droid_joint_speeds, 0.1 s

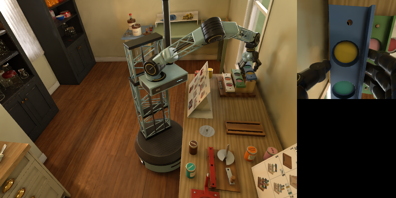R joints -29 52 57 92 -54 57 -130, 381 686 193, 7 12 -99, -61 -78 -14, 64, tips 0 -44 175, 30 44 178, 0 44 178, -30 44 178. Torso joints 580. Base. Camera 1201 -567 1084, -71 29 -64, 47 87 -12

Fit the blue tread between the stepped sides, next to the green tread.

[-0.04, 0.05, -0.04, -0.03, -0.03, -0.03, 0.02, 0.68, 0.000, 0.000, 0.000, 0.000, 0.000, 0.000, 0.000, 0.000, 0.000, 0.000, 0.000, 0.000, 0.000, 0.000, 0.000, 0.00]
